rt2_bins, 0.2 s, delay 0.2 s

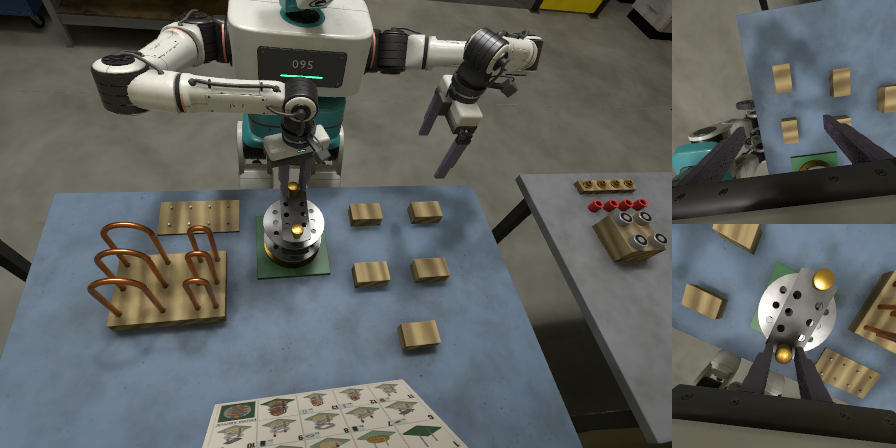R 369 -23 186, 0 -1 -100, 34 -94 1, 36. L 330 309 280, 0 0 -100, 100 4 0, 128. Base. Camera 898 -77 872, -52 18 -84, 11 98 15

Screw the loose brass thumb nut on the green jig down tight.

0 128 128 128 128 128 138 228 128 128 128 128 128 128 0 128 128 128
